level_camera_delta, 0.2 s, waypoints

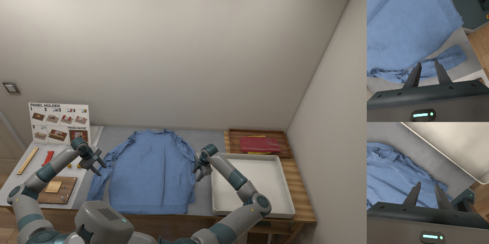R 96 1221 783, -20 98 8, 38 15 -91, 47. L -473 1223 814, 21 98 6, -40 14 -90, 44. Base. Camera 1349, 1 70 71, 100 -2 0

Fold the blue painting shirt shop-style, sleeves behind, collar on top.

R495505489502485496495 L488504488502516503500 B500500500
